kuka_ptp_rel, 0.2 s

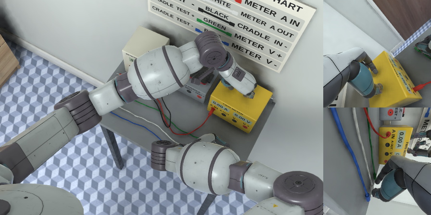R joints 95 31 -123 112 21 -114 77, 589 -235 27, 2 -85 -53, 100 -1 6, 6, tips 21 40 153, 24 77 154, 9 54 93. L joints 71 5 -44 74 56 -74 -52, 801 -169 145, 27 -1 -96, 0 100 -1, 19, tips 21 -32 152, 22 -88 154, 9 -54 91. Torso joints 509. Base. Camera 156 -220 1290, 36 20 -91, 49 -87 0

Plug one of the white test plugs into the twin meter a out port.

R: PTP_REL {A1 -0.35, A2 -0.19, A3 0.01, A4 -0.41, A5 -0.17, A6 0.12, A7 0.06}
R: GRIP(5.6)
L: GRIP(24.3)
